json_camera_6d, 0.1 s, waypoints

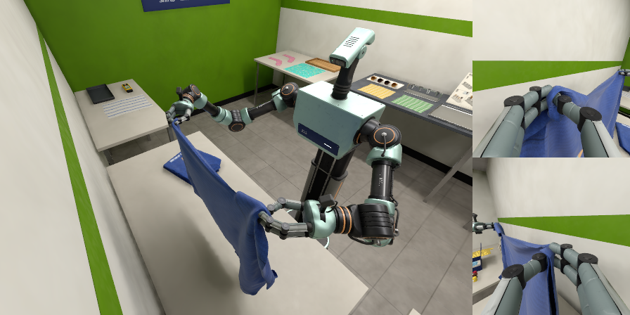R -230 -131 803, -10 66 -74, -100 -5 8, 0, tips 0 -5 146, 12 5 148, -12 4 147. L 68 132 490, -100 -4 5, 7 -66 74, 0, tips 0 7 146, 12 -6 148, -12 -6 147. Base. Camera 1895, 0 -75 -67
{"right": {"position": [-0.230, -0.131, 0.803], "rotation": [-0.015, -0.748, -0.664, -0.995, -0.053, 0.082], "gripper": 0.000, "thumb": [0.000, -0.005, 0.146], "index": [0.012, 0.005, 0.148], "middle": [-0.012, 0.004, 0.147]}, "left": {"position": [0.068, 0.132, 0.490], "rotation": [-0.004, -0.747, -0.665, 0.067, -0.664, 0.745], "gripper": 0.000, "thumb": [0.000, 0.007, 0.146], "index": [0.012, -0.006, 0.148], "middle": [-0.012, -0.006, 0.147]}, "base": [0.000, 0.000, 0.000]}

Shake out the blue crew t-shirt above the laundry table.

{"right": {"position": [-0.164, -0.250, 0.764], "rotation": [-0.001, -0.745, -0.667, -0.995, -0.067, 0.076], "gripper": 0.001, "thumb": [0.000, 0.026, 0.125], "index": [0.012, -0.021, 0.132], "middle": [-0.012, -0.020, 0.133]}, "left": {"position": [0.135, 0.013, 0.451], "rotation": [-0.006, -0.747, -0.665, 0.063, -0.664, 0.745], "gripper": 0.000, "thumb": [0.000, -0.026, 0.125], "index": [0.012, 0.020, 0.133], "middle": [-0.012, 0.019, 0.133]}, "base": [0.000, 0.000, 0.000]}
